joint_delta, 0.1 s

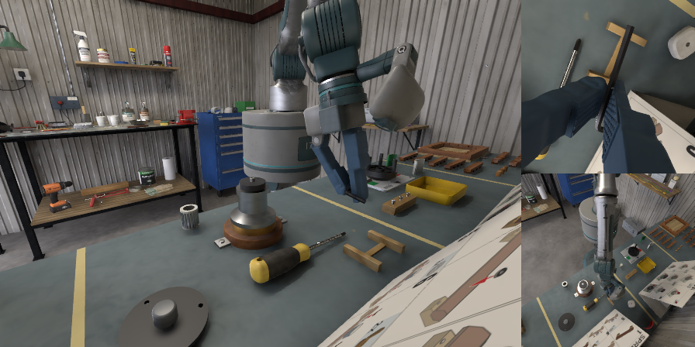R joints 41 48 95 23 27 26, 545 -385 961, 27 0 -96, 96 5 27, 4. Torso joints 305. Base. Camera 709 -719 1103, -73 61 -30, 65 76 -1

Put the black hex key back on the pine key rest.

R490549510759413322496 B500500500
